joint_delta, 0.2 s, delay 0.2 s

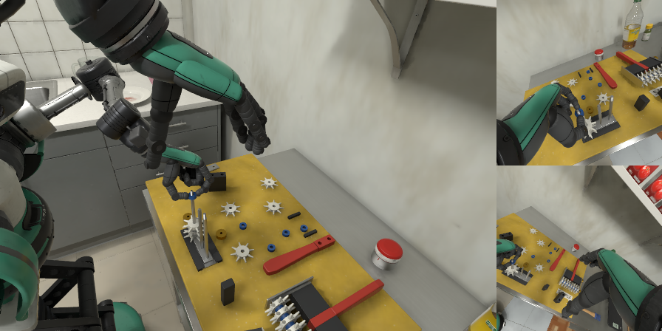R joints 17 130 37 92 -55 89 -155, 394 -302 434, 0 0 -100, 100 0 0, 96, tips 15 -12 123, 21 106 124, 4 106 125, -13 107 122, -28 104 102. L joints 119 19 -85 112 73 -78 104, 429 -125 186, 0 -37 -93, -100 1 0, 6, tips 18 -32 106, 18 -61 108, 7 -44 66, -10 -42 58, -21 -41 53. Torso joints 214. Base. Camera 299 -564 613, 42 69 -59, 87 -49 6

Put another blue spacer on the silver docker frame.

L495501495505493503504497t499499499i501503498m500500500r500500499l500500500 B500500500
